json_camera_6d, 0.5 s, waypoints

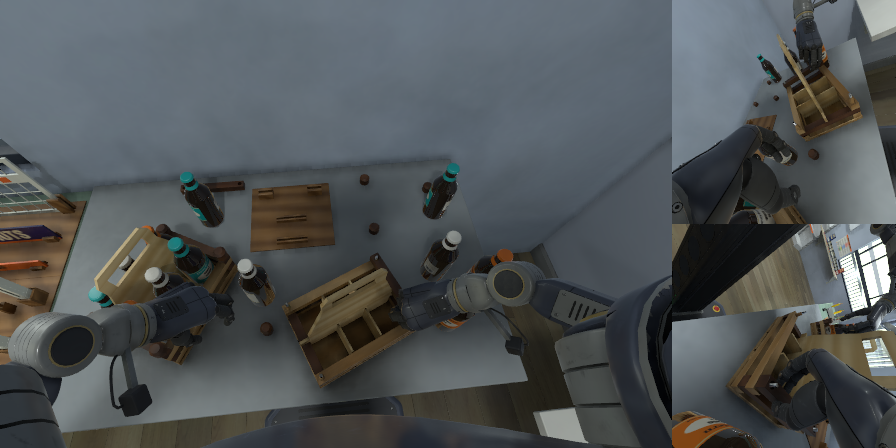R 150 175 682, -15 11 98, -89 42 -18, 15, tips 15 31 124, 24 60 125, 6 61 125, -10 43 56, -22 42 51. L -224 185 586, 0 50 86, -75 57 -33, 41, tips 15 -19 124, 24 -75 125, 6 -74 125, -10 -40 66, -21 -39 59. Base. Head -6 60. Camera 774, 0 -50 -87
{"right": {"position": [0.150, 0.175, 0.682], "rotation": [0.433, 0.900, -0.041, -0.889, 0.419, -0.181], "gripper": 0.015, "thumb": [0.015, 0.031, 0.124], "index": [0.024, 0.060, 0.125], "middle": [0.006, 0.061, 0.125], "ring": [-0.010, 0.043, 0.056], "little": [-0.022, 0.042, 0.051]}, "left": {"position": [-0.224, 0.185, 0.586], "rotation": [0.661, 0.648, -0.379, -0.751, 0.571, -0.333], "gripper": 0.041, "thumb": [0.015, -0.019, 0.124], "index": [0.024, -0.075, 0.125], "middle": [0.006, -0.074, 0.125], "ring": [-0.010, -0.040, 0.066], "little": [-0.021, -0.039, 0.059]}, "base": [0.000, 0.000, 0.000], "head": [-0.100, 1.050]}

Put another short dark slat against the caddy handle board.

{"right": {"position": [0.150, 0.178, 0.685], "rotation": [0.433, 0.900, -0.041, -0.889, 0.420, -0.181], "gripper": 0.000, "thumb": [0.017, 0.050, 0.118], "index": [0.022, 0.051, 0.122], "middle": [0.006, 0.053, 0.122], "ring": [-0.010, 0.043, 0.056], "little": [-0.021, 0.042, 0.051]}, "left": {"position": [-0.223, 0.185, 0.586], "rotation": [0.661, 0.648, -0.380, -0.751, 0.570, -0.333], "gripper": 0.041, "thumb": [0.015, -0.019, 0.124], "index": [0.024, -0.075, 0.125], "middle": [0.006, -0.074, 0.125], "ring": [-0.010, -0.040, 0.066], "little": [-0.021, -0.039, 0.059]}, "base": [0.000, 0.000, 0.000], "head": [-0.102, 1.049]}
